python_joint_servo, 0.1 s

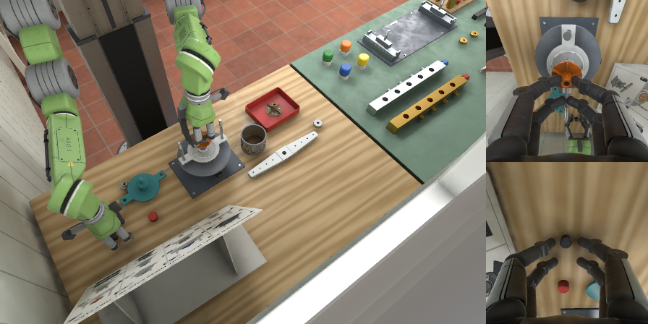R joints 16 19 24 47 149 111 -52, 563 -314 17, 0 8 -100, -100 0 0, 31, tips 19 -24 147, 18 23 147, -18 24 146, -18 -23 147. L joints -22 2 59 48 138 136 -26, 515 -18 162, -2 -15 -99, 100 -1 -2, 12, tips 18 13 147, 18 -15 147, -18 -8 144, -18 7 144. Torso joints 838. Base. Camera 1019 -218 901, -43 30 -85, 58 82 0
right.servo_j([0.278, 0.327, 0.423, 0.819, 2.592, 1.940, -0.906])
right.gripper.move(0.031)
right.move_thumb(0.019, -0.024, 0.147)
right.move_index(0.018, 0.023, 0.147)
right.move_middle(-0.018, 0.024, 0.146)
right.move_ring(-0.018, -0.023, 0.147)
left.servo_j([-0.387, 0.037, 1.033, 0.833, 2.405, 2.367, -0.461])
left.gripper.move(0.012)
left.move_thumb(0.018, 0.013, 0.147)
left.move_index(0.018, -0.015, 0.147)
left.move_middle(-0.018, -0.008, 0.144)
left.move_ring(-0.018, 0.007, 0.144)
torso.move(0.838)
base.move(0.000, 0.000, 0.000)

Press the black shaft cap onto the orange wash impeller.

right.servo_j([0.278, 0.328, 0.422, 0.818, 2.593, 1.940, -0.906])
right.gripper.move(0.032)
right.move_index(0.018, 0.024, 0.147)
right.move_middle(-0.018, 0.024, 0.147)
left.servo_j([-0.387, 0.041, 0.998, 0.842, 2.428, 2.332, -0.440])
left.gripper.move(0.000)
left.move_thumb(0.018, 0.007, 0.144)
left.move_index(0.018, -0.007, 0.144)
left.move_ring(-0.018, 0.006, 0.144)
